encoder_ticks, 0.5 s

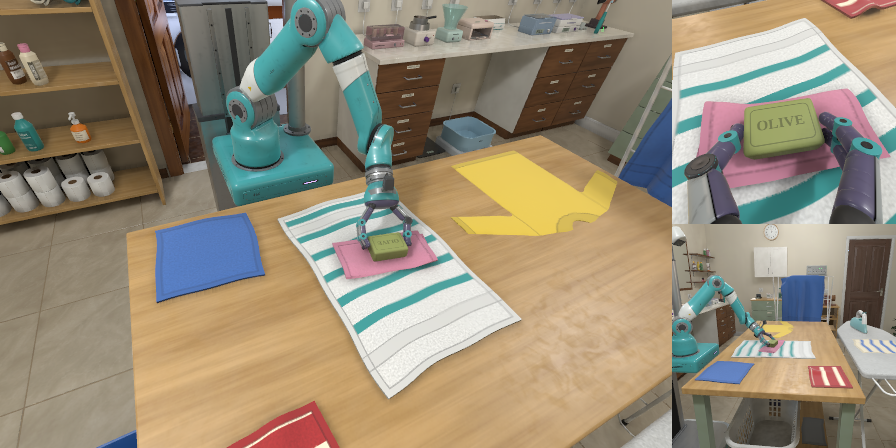R joints -34 35 116 90 -48 67, 526 140 38, 77 -26 -59, -32 -95 0, 75, tips 0 -47 122, 10 41 123, -10 43 123. Torso joints 511. Camera 937 -197 542, -66 35 -67, 43 90 5
1659,2450,3370,3068,1500,2814,75,0,-47,122,10,41,123,-10,43,123,511

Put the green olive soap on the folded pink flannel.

1648,2389,3375,3139,1505,2729,86,0,-50,122,10,49,123,-10,50,123,511
